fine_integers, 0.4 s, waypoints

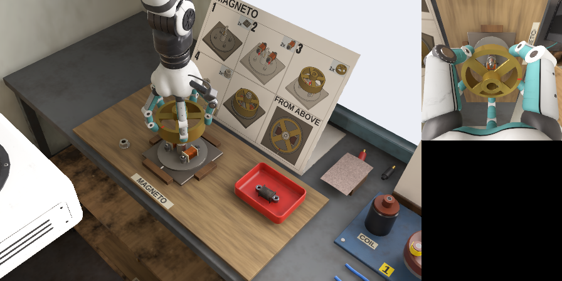R 518 116 137, -1 -1 -100, -60 80 0, 103, tips 0 -61 147, 58 -19 147, 35 48 147, -34 47 147, -56 -18 146. Camera 40 -462 817, 49 50 -71, 70 -71 -1
51773,11607,13696,9848,-29753,67,10270,0,-6128,14660,5813,-1890,14662,3470,4757,14654,-3399,4684,14664,-5620,-1839,14644

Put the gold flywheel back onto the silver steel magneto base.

51839,11637,12947,9851,-29760,95,8777,0,-3914,14357,2491,-815,13965,1434,2032,13869,-1480,1899,13863,-2315,-642,13844
